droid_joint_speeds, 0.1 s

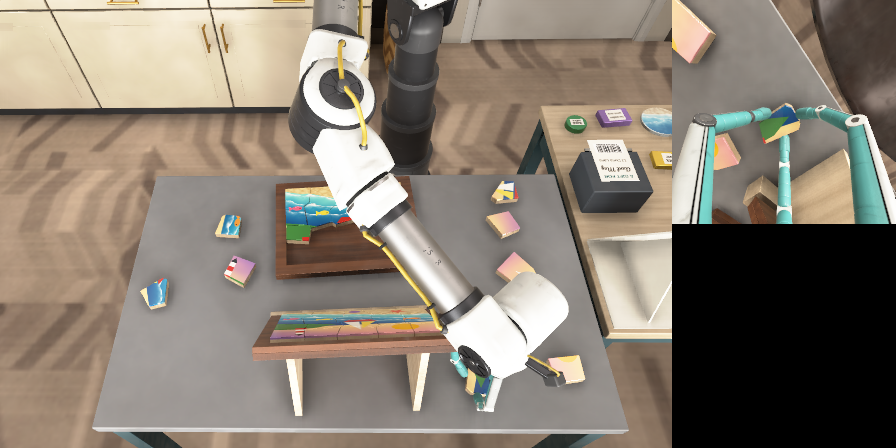R joints 76 40 -100 49 -86 69 -71, 652 -345 838, 0 0 -100, -18 -98 0, 38, tips 0 -27 199, 21 12 199, -21 13 199. Torso joints 448. Base. Camera 767 -687 1734, -48 29 -83, 53 85 -2

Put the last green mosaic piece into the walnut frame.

[0.10, 0.03, 0.00, 0.12, -0.02, 0.09, 0.09, 0.87, 0.000, 0.000, 0.000, 0.000, 0.000, 0.000, 0.000, 0.000, 0.000, 0.000, 0.000, 0.000, 0.00]
